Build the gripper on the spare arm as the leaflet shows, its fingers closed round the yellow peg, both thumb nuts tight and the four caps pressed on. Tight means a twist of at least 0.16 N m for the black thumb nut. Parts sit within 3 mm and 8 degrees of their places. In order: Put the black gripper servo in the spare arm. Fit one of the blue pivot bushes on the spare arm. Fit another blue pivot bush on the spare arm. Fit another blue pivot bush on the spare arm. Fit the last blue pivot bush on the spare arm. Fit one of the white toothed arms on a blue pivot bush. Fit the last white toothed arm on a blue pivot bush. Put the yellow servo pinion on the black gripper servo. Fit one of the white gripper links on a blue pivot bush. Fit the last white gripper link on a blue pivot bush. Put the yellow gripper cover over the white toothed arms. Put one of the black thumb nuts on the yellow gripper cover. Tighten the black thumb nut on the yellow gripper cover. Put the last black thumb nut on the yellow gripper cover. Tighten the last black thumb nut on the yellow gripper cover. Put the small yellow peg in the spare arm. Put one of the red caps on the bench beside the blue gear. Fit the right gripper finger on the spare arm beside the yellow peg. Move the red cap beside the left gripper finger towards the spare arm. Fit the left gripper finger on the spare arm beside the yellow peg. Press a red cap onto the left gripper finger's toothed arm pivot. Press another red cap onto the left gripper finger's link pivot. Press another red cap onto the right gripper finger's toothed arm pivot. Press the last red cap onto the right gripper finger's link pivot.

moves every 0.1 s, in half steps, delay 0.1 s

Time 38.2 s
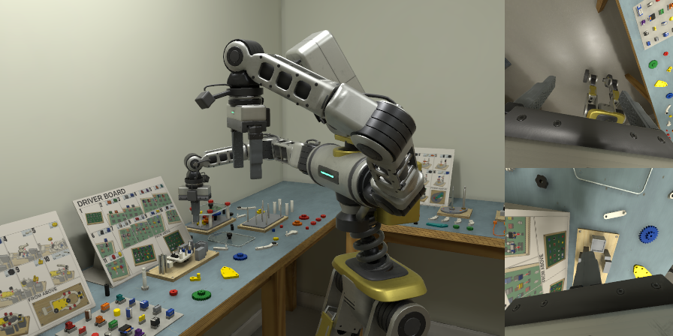C511 R442634655500600500599500488000e508569671 L498552469500600500468500595110e557530441

R497500497 L499502498 B527502558
L501500496 B530502565
R499500498 B531502569
B532502570
L502500501 B531502569
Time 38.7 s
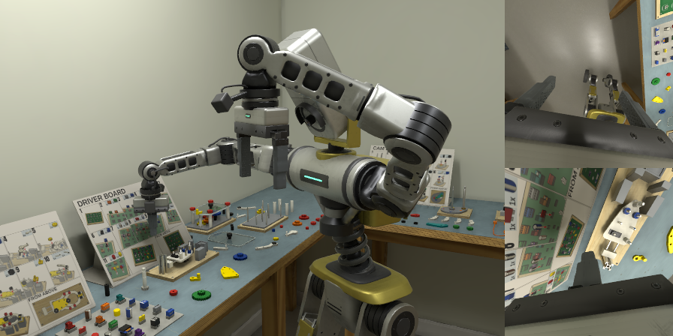C511 R408634613500600500599500512000e467569643 L507552446500600500446500584110e571530433

B529502564
B525501557
B521501546
B515501534
R501498502 L499500502 B509500520
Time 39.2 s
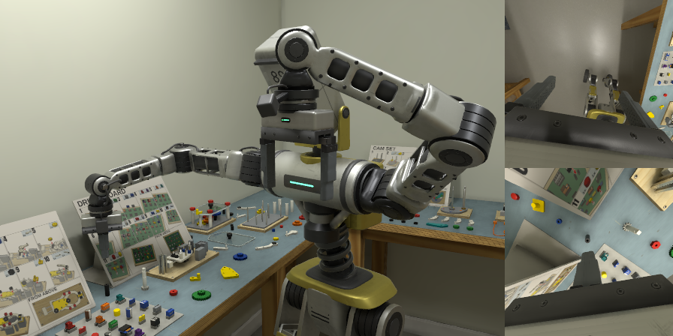C511 R386634567501600501594499534000e439569614 L520552427500600500429500570110e584530429

hold
R501500504 L497498503
hold
hold
R500500500
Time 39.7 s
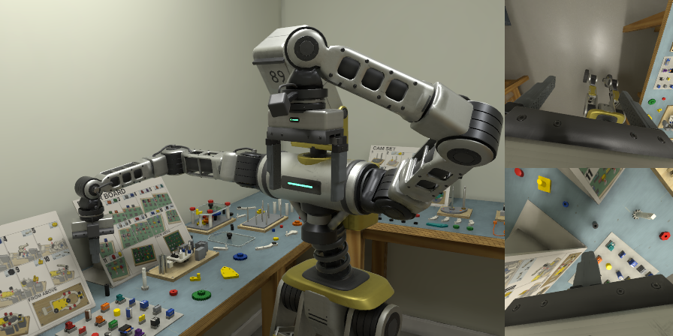C511 R385634565500600500594500535000e438569613 L520552427500600500428500569110e584530430

hold
hold
hold
R498498499508494502500
R498498501515488506500
R495498505527480514500
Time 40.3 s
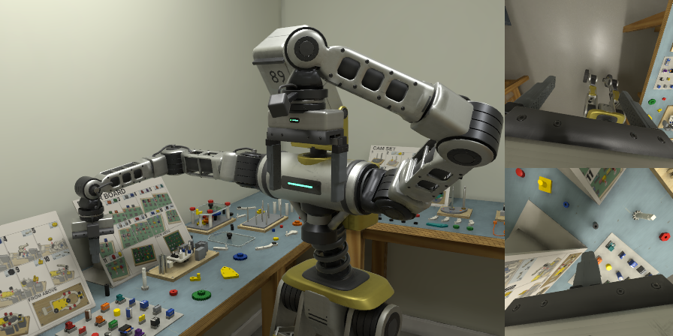C511 R385634566499600504592500538000e438569612 L520552427500600500428500569110e584530430

R492496506536472519500
R490494506541466524500
R488492505542464528500
R487492503539466530500
R489492503537468531500
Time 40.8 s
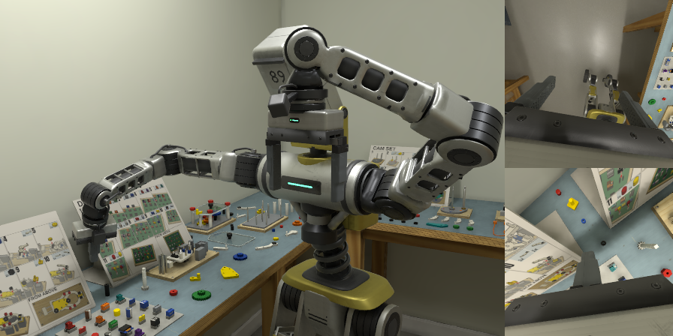C511 R382632567468588536575500566000e435568608 L520552427500600500428500569110e584530430

R489492501529474529500
R492494498521478522500
R494496498515484514500
R496496499509490511500
hold
